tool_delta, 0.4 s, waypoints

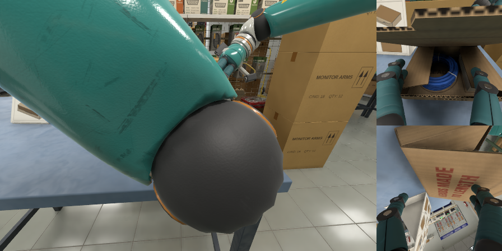R 37 99 383, -66 68 -33, 7 -38 -92, 125, tips 0 -72 146, 12 70 147, -12 70 146. L -9 144 285, -10 37 92, 99 8 8, 126, tips 0 74 146, 12 -74 147, -12 -72 147. Base. Head -25 27. Camera 1067, 0 46 89, 100 0 0

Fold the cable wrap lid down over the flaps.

R500500501500500500499i500499500m500500500 L505500498500500501500t500499500i500500500m500498499
